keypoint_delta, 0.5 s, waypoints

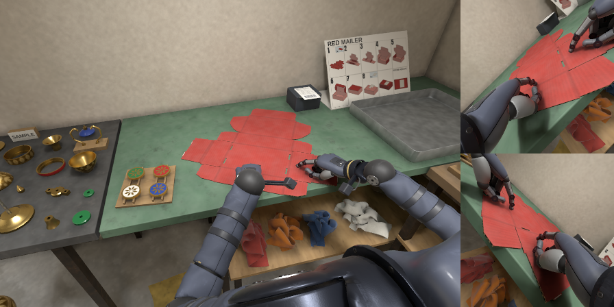R 252 619 635, -25 92 32, -56 -40 73, 0, tips 33 78 94, 29 110 121, 5 40 64, -10 38 58, -22 37 55. L 50 612 590, 2 97 23, -5 23 -97, 0, tips 33 -78 95, 29 -114 119, 5 -41 64, -10 -38 59, -22 -37 54. Base. Camera 1444, -3 62 78, 100 4 0

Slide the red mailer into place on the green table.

R500507453508502499509503500t501494506i500495501m500500500r500500500l500500500 L510500447497502480496506481t500501501i500511504m500500500r500500500l500500500 B500500500
